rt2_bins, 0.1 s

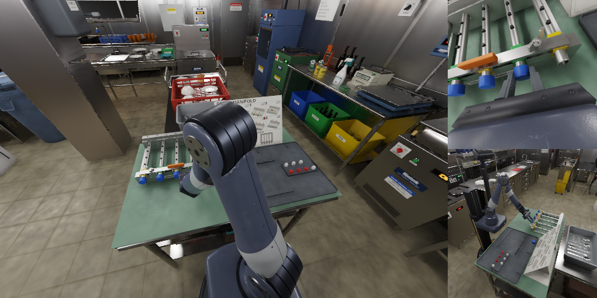R 501 186 53, 76 1 -65, 0 -100 -1, 31. Base. Camera 20 137 656, 71 -16 -69, -22 -98 0

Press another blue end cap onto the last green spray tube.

0 128 128 129 128 128 128 255 128 128 128
